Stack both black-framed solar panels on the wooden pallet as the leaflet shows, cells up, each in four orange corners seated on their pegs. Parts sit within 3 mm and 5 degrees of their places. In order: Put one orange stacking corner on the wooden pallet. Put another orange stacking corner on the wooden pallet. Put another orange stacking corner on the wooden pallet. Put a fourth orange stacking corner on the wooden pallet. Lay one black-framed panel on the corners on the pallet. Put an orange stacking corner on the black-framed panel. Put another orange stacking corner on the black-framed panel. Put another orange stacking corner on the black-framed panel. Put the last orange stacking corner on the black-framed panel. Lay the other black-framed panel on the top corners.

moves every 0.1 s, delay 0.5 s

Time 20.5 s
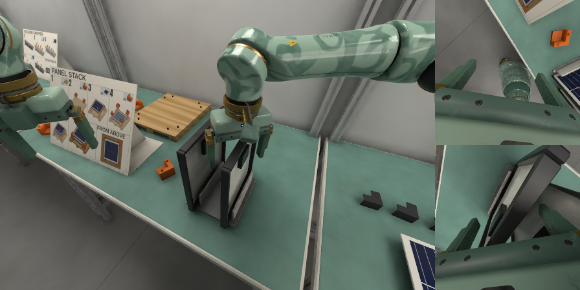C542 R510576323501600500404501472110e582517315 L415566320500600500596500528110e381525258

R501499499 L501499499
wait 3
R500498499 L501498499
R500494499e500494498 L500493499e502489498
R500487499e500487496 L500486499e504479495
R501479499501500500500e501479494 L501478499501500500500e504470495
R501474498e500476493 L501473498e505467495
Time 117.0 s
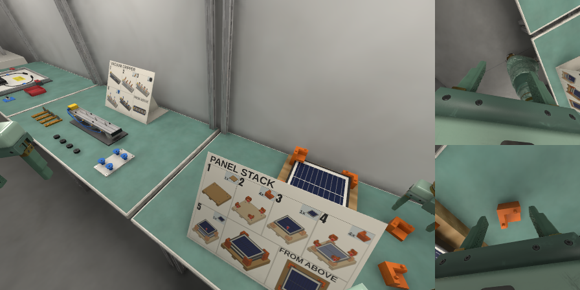C542 R653640321499600500557500418076e634542265 L395578308500600500596500527076e369525241

R499500500
R499500501
hold
R500500500
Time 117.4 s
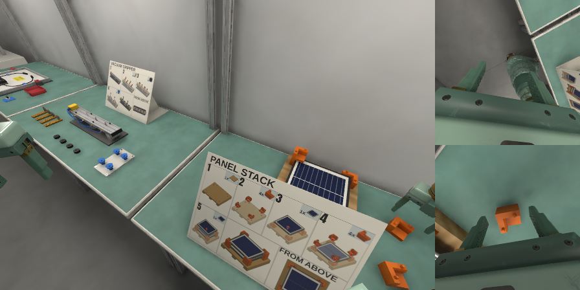C542 R653640321500600500556501417076e634542265 L395578308500600500596500527076e370525241

hold
hold
R495507496499501500500
R491515494499502500500
R493521495
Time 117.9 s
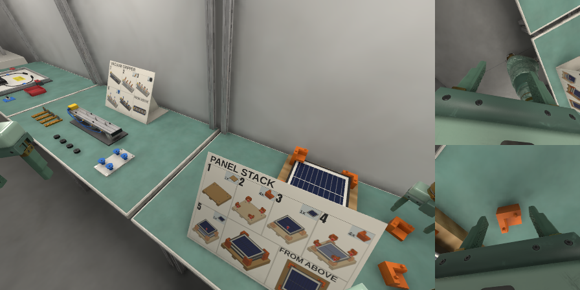C542 R653641321500600500556500417076e634542265 L395578308500600500596500527076e370525241

R498523498
R500518499
R500509500
R500503499
hold
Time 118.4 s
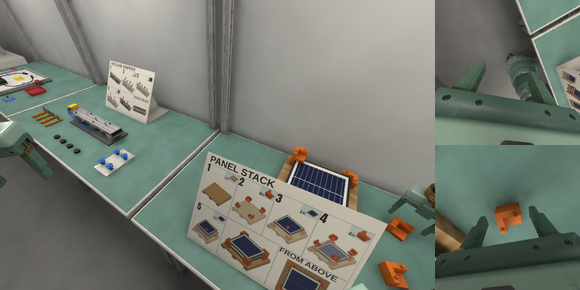C542 R651645320500600499555500416076e633543267 L395578308500600500596500527076e370525241

hold
R500499500500500500460
R500499500500500500460
R500499500500500500460
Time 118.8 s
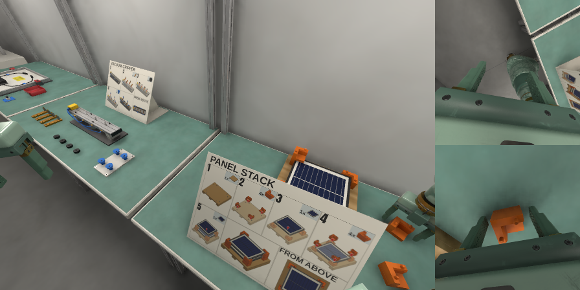C542 R650651319500600499555500416076e632545271 L395578308500600500596500527076e370525241

R500500500500500500490
R500500500500500500490
R500500500500500500490
hold
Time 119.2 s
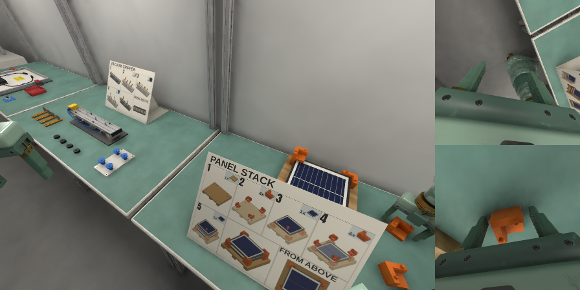C542 R650651319500600499555500416050e632545271 L395578308500600500596500527076e370525241

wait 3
R500484500
R499469501500501499500
R495459509500507499500
R491458520499515500500
R485465534498525500500
R480473544498532499500
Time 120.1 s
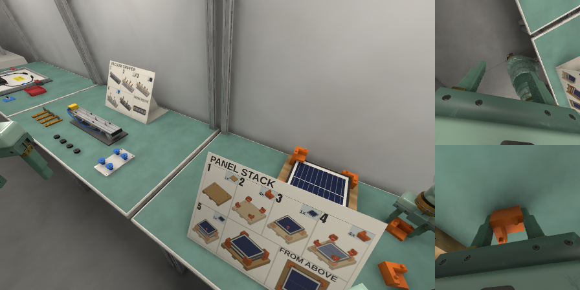C542 R650651319500600499555500416049e633544269 L395578308500600500596500527076e370525241

R476478548499536499500
R474480548500538499500
R472485547502540499500
R471491546503540499500e483504537
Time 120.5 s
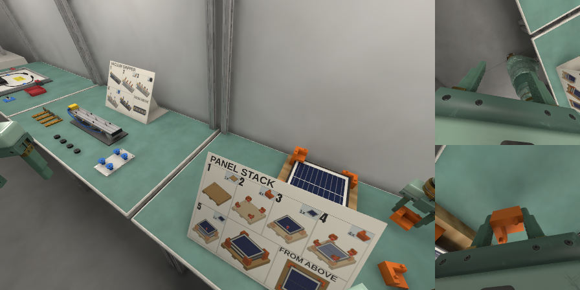C542 R648634325500600499542499409049e634541266 L395578308500600500596500527076e370525242

R475497537503534500500
R482499526503525500500
R490501512502514500500
hold
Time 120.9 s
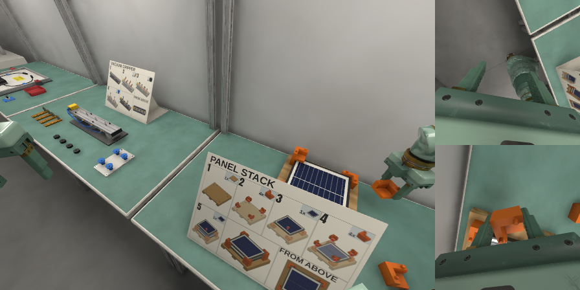C542 R638625344500600497491497400049e628545280 L395578308500600500596500527076e370525241

hold
hold
hold
hold
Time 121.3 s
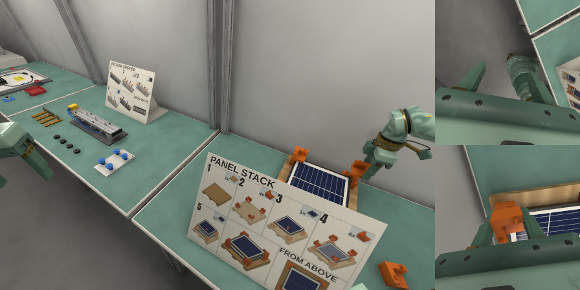C542 R628624358500600500448500415049e623546289 L395578308500600500596500527076e370525241

R501499499
hold
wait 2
R500506501
R499512502499501501500
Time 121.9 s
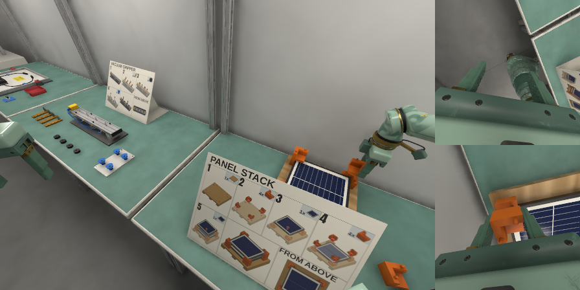C542 R628624358500600500447500415049e623546289 L395578308500600500596500527076e370525241

R499515502
R499513501
R499511500
R500509499
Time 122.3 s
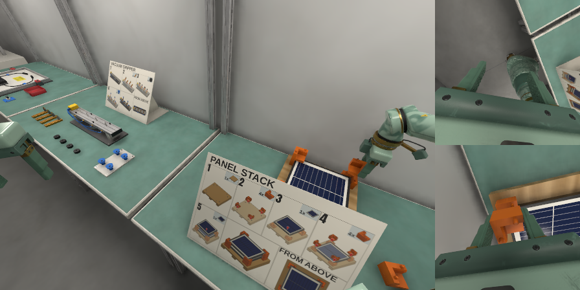C542 R628625359500600500447500415049e623546290 L395578308500600500596500527076e370525241

R501508499
R500507499
R500504500
hold
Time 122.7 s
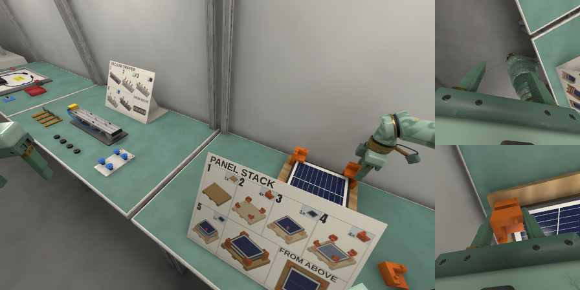C542 R627631359499600499447499415049e621549292 L395578308500600500596500527076e370525241

hold
hold
R500502500500500500526
hold
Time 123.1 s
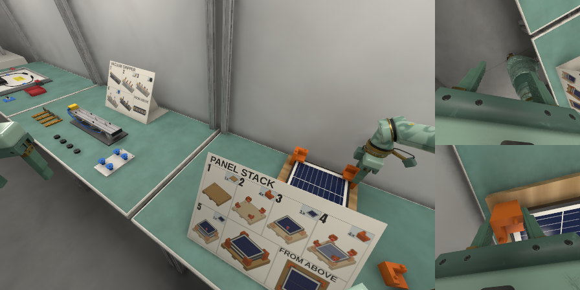C542 R628634359499600499447498415049e620550293 L395578308500600500596500527076e370525241

hold
hold
R500492499
R500478499
R499470492501499500500
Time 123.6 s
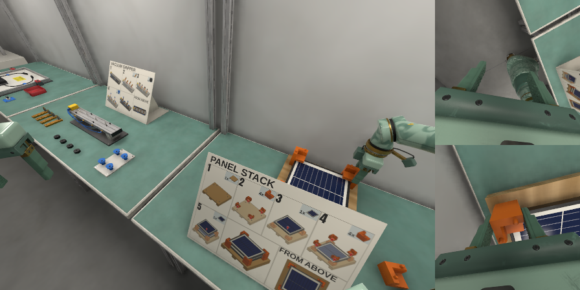C542 R628634359499600499447498415075e620550293 L395578308500600500596500527076e370525241

R497469478500497500500
R496477463500495500500
R495488452500493500500
R494497446500493501500
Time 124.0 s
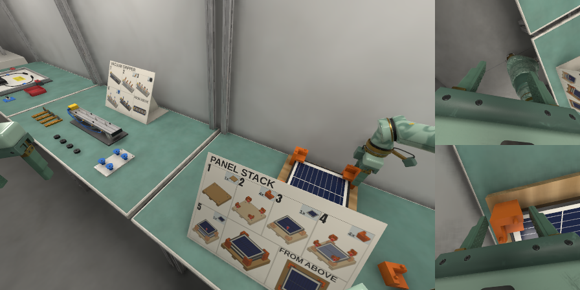C542 R628630359499600499447498415075e621549292 L395578308500600500596500527076e370525241

R493500445499493501500e516493450
R493500445499493500500e512495451
R493500445499492500500e508495449
R493500444500492501500
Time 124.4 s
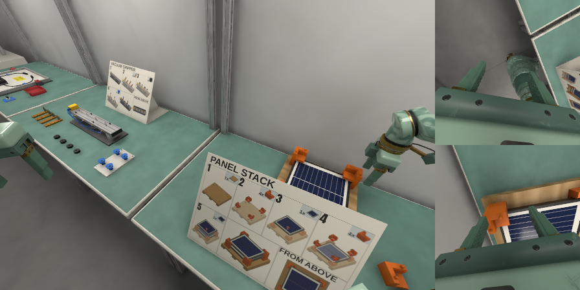C542 R626621346500600500452500412075e630543276 L395578308500600500596500527076e370525241

R494501444499492501500
R494506446499492500500
R494514448499492500500
R495524453499492500500e495498470
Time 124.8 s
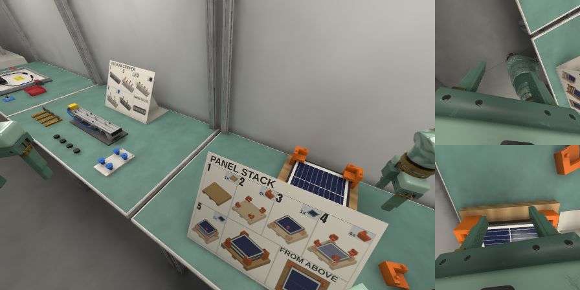C542 R624621323500600500462500408075e636540255 L395578308500600500596500527076e370525241

R496534461500492500500
R496537471500493501500
R497531480500494501500
R499520489
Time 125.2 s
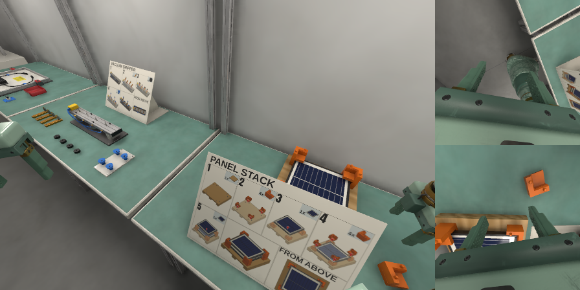C542 R622625298500600500474500403075e635536236 L395578308500600500596500527076e370525241

R500509496
hold
hold
hold
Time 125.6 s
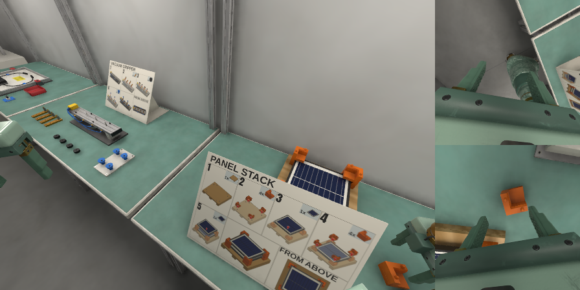C542 R621638288500600500483500402075e634537232 L395578308500600500596500527076e370525241

R495508497
R492516495499501500500
R494522496
R498523499
R500517500e502504516
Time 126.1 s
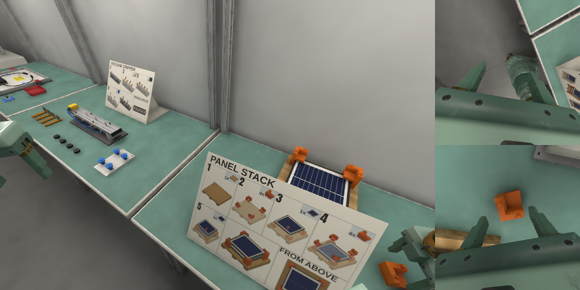C542 R621640287500600500483500401075e635538232 L395578308500600500596500527076e370525241

R500509500e501500513
Re501497505
hold
R500500500
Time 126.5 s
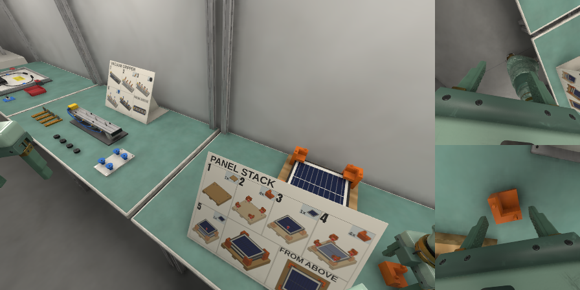C542 R619647286500600499483499402075e635541237 L395578308500600500596500527076e370525241

R500501499500500500460
R500500500500500500460
R500499500500500500460
R500499500500500500490
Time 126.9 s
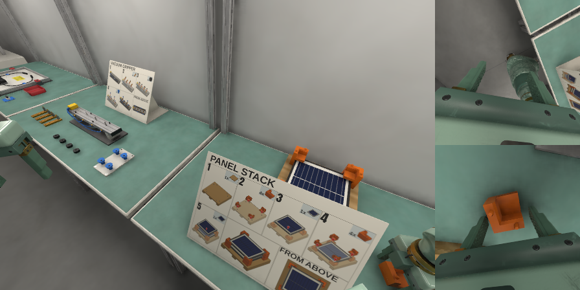C542 R619651286500600499482499402075e636541240 L395578308500600500596500527076e370524241

R500499500500500500490
R500500500500500500490
hold
hold
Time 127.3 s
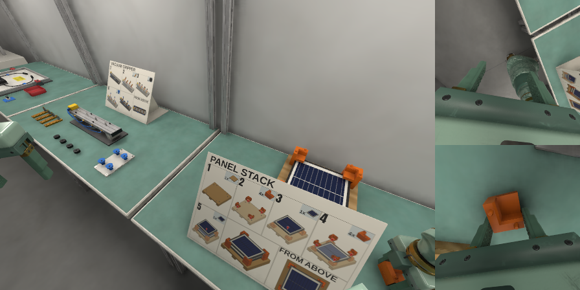C542 R619651286500600500482499402049e636541241 L395578308500600500596500527076e370525241

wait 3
R500484499
R500469501500499499500
R496459506499491499500
R492458514497481500500
R487465522494470500500e501490517
R483474528493462500500e503496529
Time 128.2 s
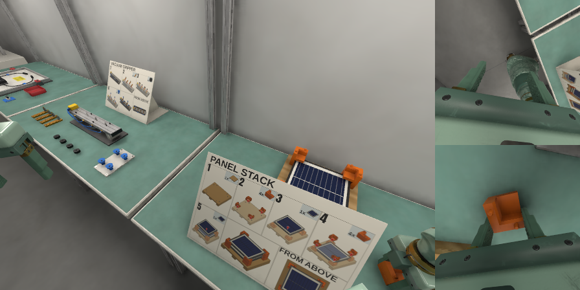C542 R618651286500600499482499402049e636540239 L395578308500600500596500527076e370525241

R480480531492459500500e503502537
R480482530492458500500
R480485529493458501500
R480487530494458501500
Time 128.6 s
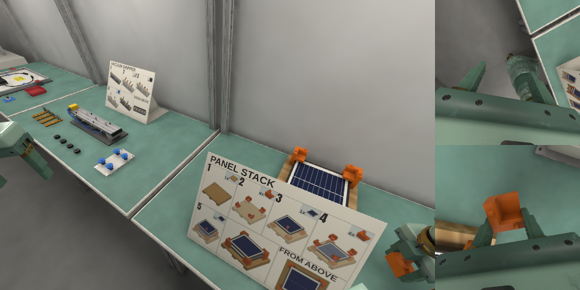C542 R616634289501600497501497400049e635533239 L395578308500600500596500527076e370525241

R480491529494459501500
R481495527494459502500
R482498525495458503500
R484499522496458503500
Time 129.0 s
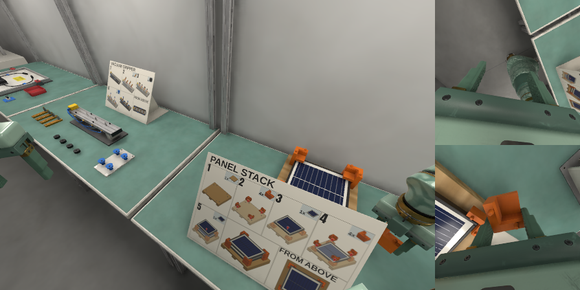C542 R608626301505599488557487419049e635535254 L395578308500600500596500527076e370525241

R488501517497459504500
R491502513498459506500
R496502507500458507500
R500501501501458508500
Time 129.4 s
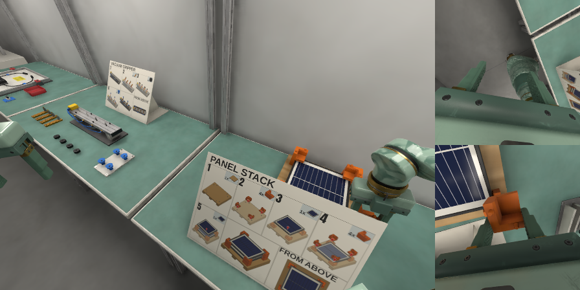C542 R600623313511598484593485467049e633540268 L395578308500600500596500527076e370525241

R506501493503459509500
R509500487504461509500e508488471
R510499485504467508500
R508499487503476506500
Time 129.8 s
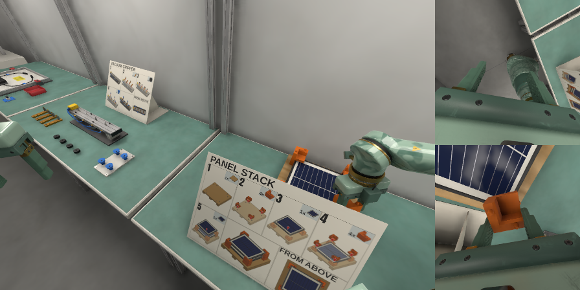C542 R595623320512599488596491526049e632542273 L395578308500600500596500527076e370525241

R505500492502487503500
R502500497
hold
R500499500499500500500
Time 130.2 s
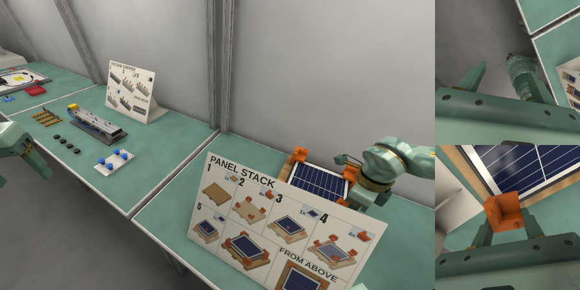C542 R597624317504600498566499575049e634537263 L395578308500600500596500527076e370525241

hold
hold
R501508497
R502515495500500501500
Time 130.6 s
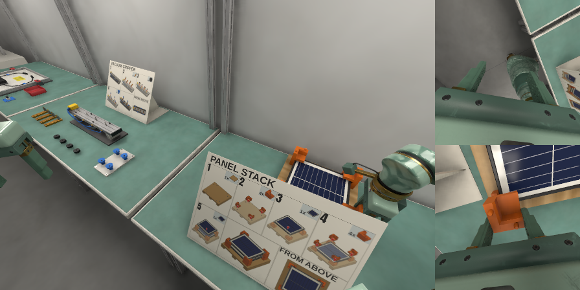C542 R599624314500600501553499585049e635535259 L395578308500600500596500527076e370525241

R502517496
R501514498501500501500
R500512498
R500510499
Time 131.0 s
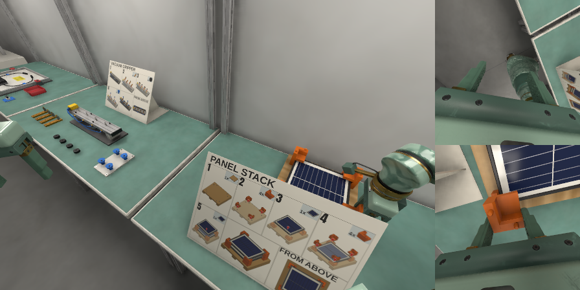C542 R599624314500600500553500585049e635536259 L395578308500600500596500527076e370525241

R500509499
R500508499
hold
hold
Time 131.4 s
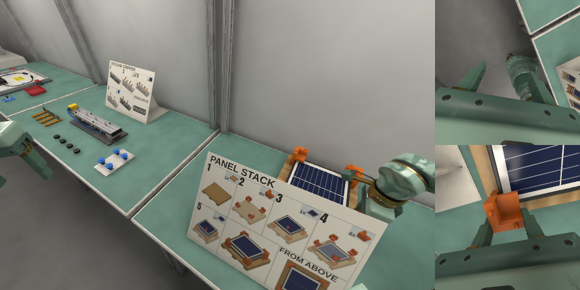C542 R600631313499600500553500585049e635537261 L395578308500600500596500527076e370525241

hold
R500504499500500500527
hold
hold
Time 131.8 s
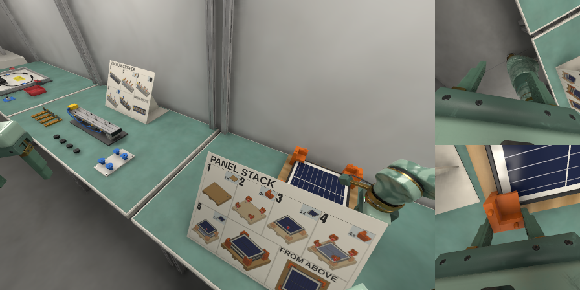C542 R600634313498600501553500585049e635537262 L395578308500600500596500527076e370525241

hold
R500496500
R500485500
R499472501
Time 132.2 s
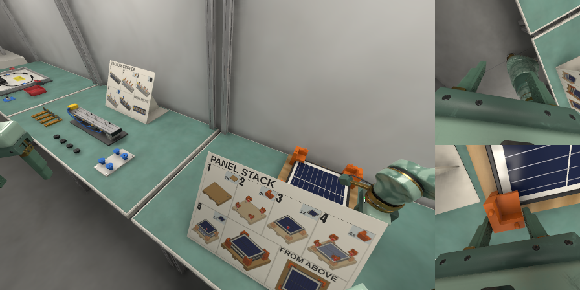C542 R600635312498600500553501585076e634538262 L395578308500600500596500527076e370525241

R493463509
R486461519499501501500
R478467530499502501500
R473474538499502501480
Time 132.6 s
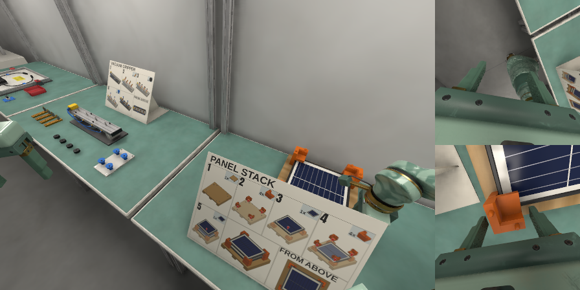C542 R600631313499600501553500585076e635537261 L395578308500600500596500527076e370525241

R470478541499502501500
R469479541500502501500
R469479540500502500500
R469480539499502500500e479511544
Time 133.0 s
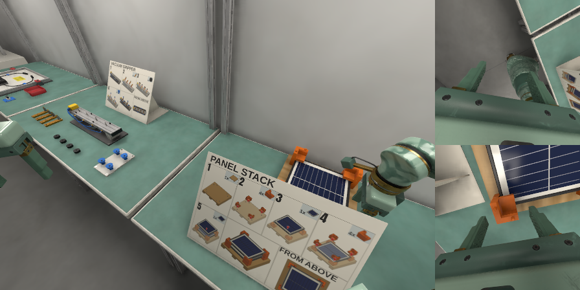C542 R595617320498600500554501584076e634536263 L395578308500600500596500527076e370525241

R469479539499502500500e476506543
R469478540500502500500e472503543
R468479538500503499500
R468479537
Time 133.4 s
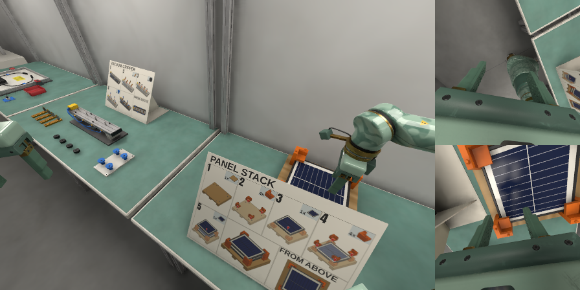C542 R580607338497600499557503582056e629544280 L395578308500600500596500527076e370525241

R468478537501502499500
R468478537501502500500
R467477537501503499500
R467477536501503499500
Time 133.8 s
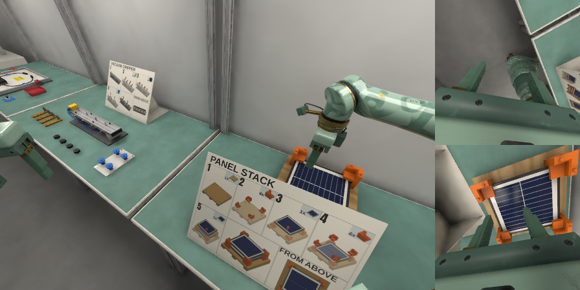C542 R569599353497600498559503581056e617546298 L395578308500600500596500527076e370525241

R467477535501503499500
R468478533501502499500
R473481527502502499500
R480486520
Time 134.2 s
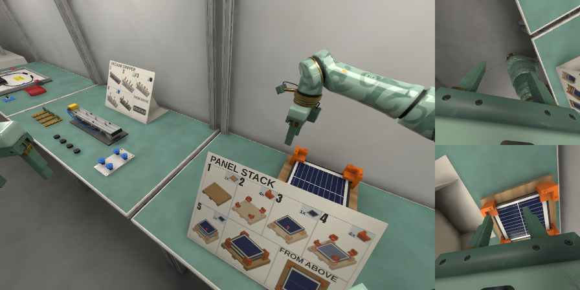C542 R555590368498600498562503579056e601543312 L395578308500600500596500527076e370525241

R490493510
hold
hold
hold
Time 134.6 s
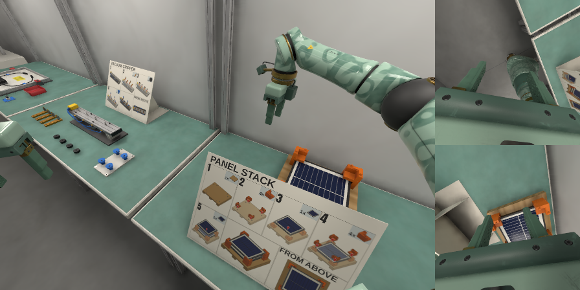C542 R540580382500600499565501576056e581536321 L395578308500600500596500527076e370525241

hold
R500499500 B500500499
B500501494
B501502486
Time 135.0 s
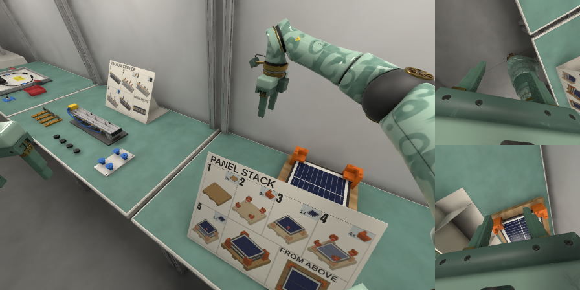C542 R539578384500600500565500576056e577535323 L395578308500600500596500527076e370525241

B502502478
B502503470
B502504463
B503505456
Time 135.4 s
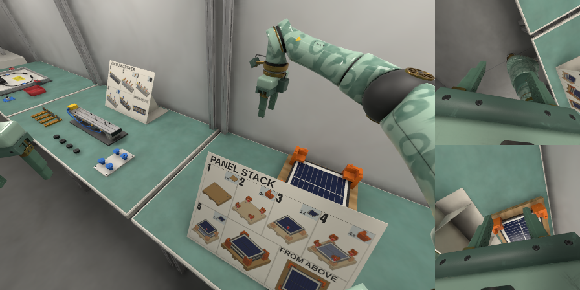C542 R539578384500600500565500576056e577535323 L395578308500600500596500527076e370525241

B504506449
B504507442
B504508437
B505508432
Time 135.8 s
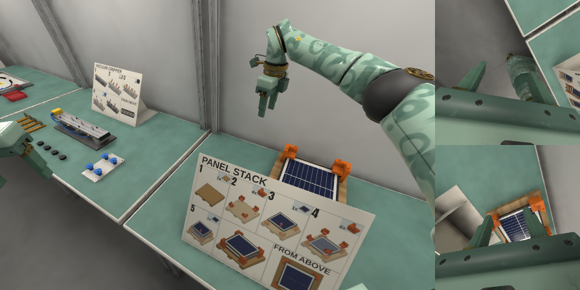C542 R539578384500600500565500576056e577535322 L395578308500600500596500527076e370525241

B505508427
B505508423
B506509420
B506510417
